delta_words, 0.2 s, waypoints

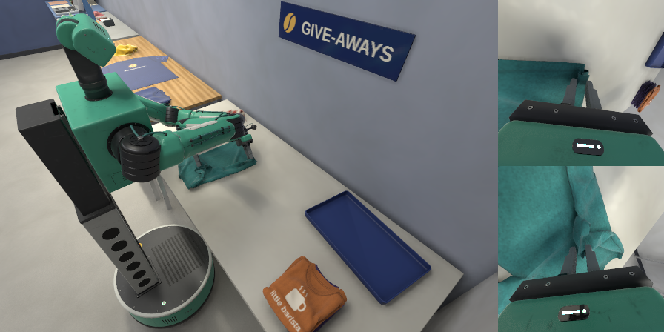R -269 908 979, 30 83 -47, 13 -52 -84, 18. L 3 912 1039, 32 81 -50, 43 -59 -68, 19. Base. Camera 950, 0 69 73, 100 0 0

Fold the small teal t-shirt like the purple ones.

R left 6 up 1 away 7 tipaway 1 L left 8 away 12 tipaway 0 B500500500
